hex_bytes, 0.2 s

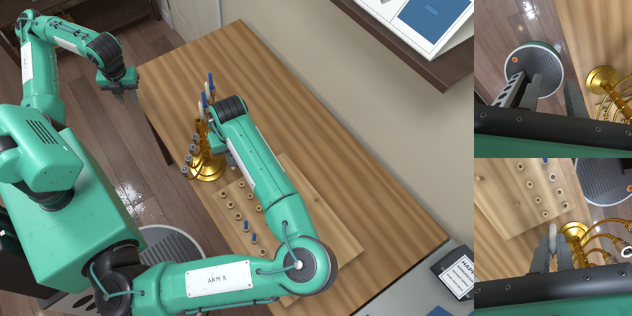R -40 855 466, 0 100 -1, -96 0 -29, 11. L -374 864 688, 0 100 0, 100 0 4, 34. Base. Camera 1146, -3 88 48, 100 3 0

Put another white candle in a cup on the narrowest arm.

6489076F1800800800FFF8037FD801800800800B1A800800800
